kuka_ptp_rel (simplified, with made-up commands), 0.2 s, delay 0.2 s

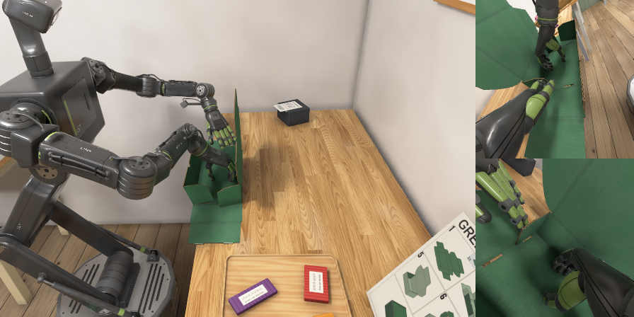R joints 70 12 -92 89 35 -71 74, 512 52 817, 0 0 -100, 98 21 0, 47, tips 15 16 124, 22 78 125, 4 78 125, -13 79 121, -27 80 109. L joints 35 55 -38 95 85 -65 -40, 477 266 830, 0 0 -100, -49 87 -1, 30, tips 55 -104 74, 27 -145 92, 4 -154 101, -18 -142 101, -40 -123 85. Torso joints 401. Base. Camera 631 -943 1543, -5 84 -55, 100 3 -5

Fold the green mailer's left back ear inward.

R: GRIP(48.5)
R: SET_index({index_x -1.2, index_y -0.3, index_z -0.2})
L: PTP_REL {A1 -0.03, A2 -1.42, A3 -1.10, A4 3.14, A5 -5.74, A6 0.96, A7 8.58}
L: GRIP(30.7)
L: SET_index({index_x -1.5, index_y 1.5, index_z 2.9})
